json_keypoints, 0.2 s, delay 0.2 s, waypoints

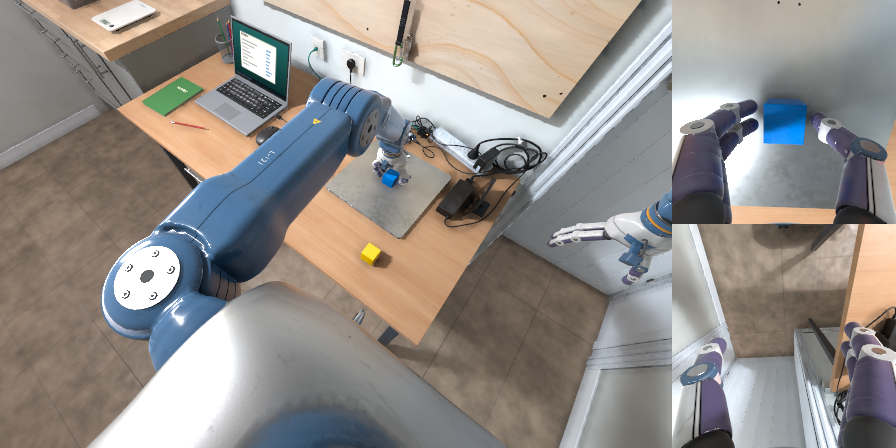R 659 -225 202, 0 0 -100, 0 100 0, 126, tips 0 -75 146, 12 74 147, -12 74 147. L 707 290 37, 22 -1 -98, -1 -100 0, 58, tips 0 38 146, 12 -37 147, -12 -37 147. Camera 132 43 767, 38 33 -87, 63 -77 -1
{"right": {"points": [659.3, -225.0, 321.6, 658.8, -298.1, 201.6, 658.8, -152.0, 201.6], "thumb": [0.0, -74.9, 145.6], "index": [11.5, 73.6, 146.7], "middle": [-11.5, 73.6, 146.7]}, "left": {"points": [681.2, 290.5, 154.5, 706.5, 250.6, 37.5, 707.5, 328.7, 37.1], "thumb": [0.0, 38.3, 145.5], "index": [11.5, -36.9, 146.7], "middle": [-11.5, -36.8, 146.6]}}

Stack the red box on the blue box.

{"right": {"points": [659.8, -225.0, 321.6, 659.6, -298.1, 201.6, 659.6, -152.0, 201.6]}, "left": {"points": [683.1, 291.3, 158.0, 708.3, 243.6, 41.3, 709.4, 336.0, 40.4], "thumb": [0.0, 48.3, 145.5], "index": [11.5, -46.9, 146.7], "middle": [-11.5, -46.8, 146.6]}}
